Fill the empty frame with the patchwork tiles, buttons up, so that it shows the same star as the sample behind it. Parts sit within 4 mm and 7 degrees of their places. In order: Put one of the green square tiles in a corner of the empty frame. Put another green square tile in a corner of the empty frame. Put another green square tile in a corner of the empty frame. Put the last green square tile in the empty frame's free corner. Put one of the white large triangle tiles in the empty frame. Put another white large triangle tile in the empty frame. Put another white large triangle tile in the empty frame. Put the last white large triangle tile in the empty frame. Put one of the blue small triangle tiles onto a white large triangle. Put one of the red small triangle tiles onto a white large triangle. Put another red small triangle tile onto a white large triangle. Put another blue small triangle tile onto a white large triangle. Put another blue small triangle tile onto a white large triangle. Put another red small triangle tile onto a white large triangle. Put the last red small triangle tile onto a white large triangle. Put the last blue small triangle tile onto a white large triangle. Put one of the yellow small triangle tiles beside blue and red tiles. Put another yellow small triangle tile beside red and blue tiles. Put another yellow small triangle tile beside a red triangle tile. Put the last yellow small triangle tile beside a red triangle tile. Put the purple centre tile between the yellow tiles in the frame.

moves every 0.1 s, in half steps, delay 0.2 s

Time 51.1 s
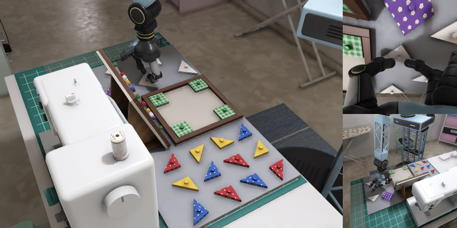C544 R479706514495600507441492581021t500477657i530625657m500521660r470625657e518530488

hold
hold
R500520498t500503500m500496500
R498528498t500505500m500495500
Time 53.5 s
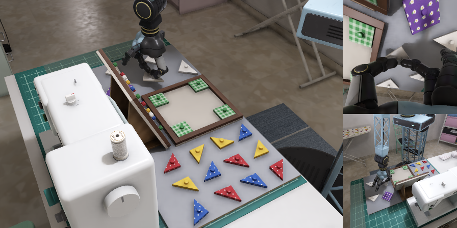C544 R484699511493600505421491560006t500482658i530608669m500511660r470609669e522521492

R555510478498430498500
R553512480498430500500
R553510480498432500500
R553510478500432500500
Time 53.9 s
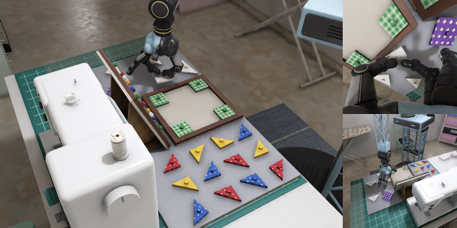C544 R495698506492600502402492516006t500482658i530608669m500511660r470609669e525517499

R554510476500430498500
R554512474500430498500
R551512472500432498500
R546512465500432500500
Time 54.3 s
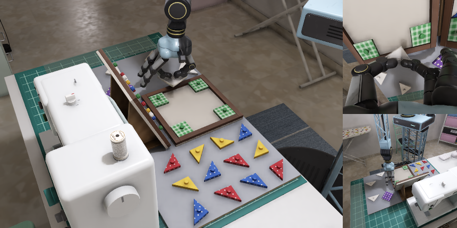C544 R505698501492600498406492468006t500482658i530608669m500511660r470609670e527516502

R536510459500430500500
R527508453500430498500
R514508450500432498500
R499508447500432498500
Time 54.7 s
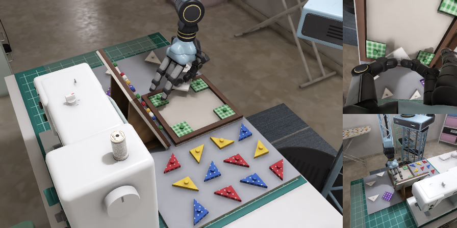C544 R513698493494600495432492427006t500482658i530608669m500511660r470609670e526515499

R486508446500432500500
R476508448500432500500
R472510449498432500500
R469510451498430500500
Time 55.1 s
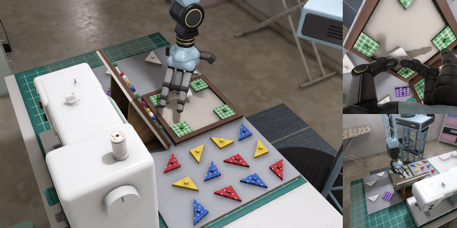C544 R511698483498600493473493404006t500482658i530608669m500511660r470609670e525515493

R465510454500430500500
R465508454500434500500
R468508456500438500500
R472510465498444500500
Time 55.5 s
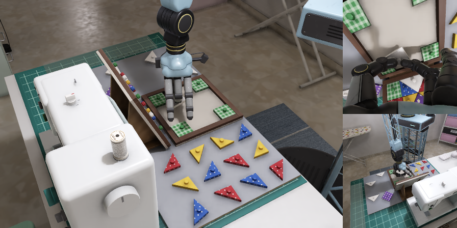C544 R504698472502600493526492404006t500482658i530608669m500511660r470609670e525518497

R478514472498454500500
R481520480498466500500
R487526486500478500500
R492528492500486500500
